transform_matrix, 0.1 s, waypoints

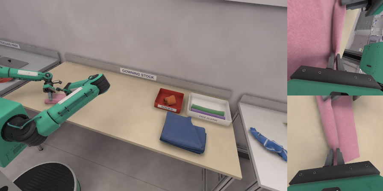R 559 -46 28, 28 37 -88, 86 32 41, 10. L 507 112 28, -63 -51 -59, -57 -21 79, 7. Base. Camera -225 -852 901, 76 18 -62, 28 -96 7
right matrix: -0.434 0.856 0.281 0.559 0.871 0.318 0.375 -0.046 0.232 0.407 -0.884 0.028; gripper: 0.010
left matrix: 0.525 -0.570 -0.632 0.507 -0.836 -0.208 -0.507 0.112 0.157 0.795 -0.586 0.028; gripper: 0.007
base: 0.000 0.000 0.000

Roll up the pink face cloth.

right matrix: -0.436 0.855 0.281 0.560 0.868 0.318 0.380 -0.046 0.236 0.410 -0.881 0.027; gripper: 0.007
left matrix: 0.524 -0.576 -0.628 0.500 -0.837 -0.212 -0.504 0.111 0.157 0.790 -0.593 0.037; gripper: 0.036
